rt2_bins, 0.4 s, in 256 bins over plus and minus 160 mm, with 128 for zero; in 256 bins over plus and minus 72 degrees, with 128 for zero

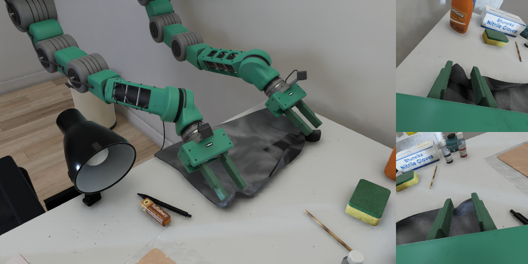R 863 -167 780, 88 -6 -47, -7 -100 0, 40. L 842 165 781, 88 6 -47, 7 -100 0, 40. Base. Camera 1179 -544 1290, -61 53 -58, 65 76 0

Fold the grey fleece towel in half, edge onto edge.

0 109 124 153 128 132 133 156 119 134 154 128 132 124 156 128 128 128
